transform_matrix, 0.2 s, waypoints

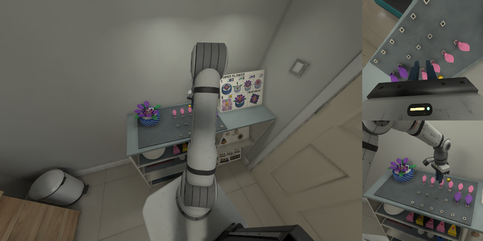R 508 -311 148, -2 4 -100, 81 59 1, 18. Camera -8 109 724, 58 -35 -73, -51 -86 0
matrix: -0.586 0.810 -0.020 0.508 0.810 0.586 0.038 -0.311 0.042 0.006 -0.999 0.148; gripper: 0.018

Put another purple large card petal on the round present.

matrix: -0.814 0.580 -0.042 0.474 0.579 0.815 0.029 -0.365 0.051 -0.001 -0.999 0.123
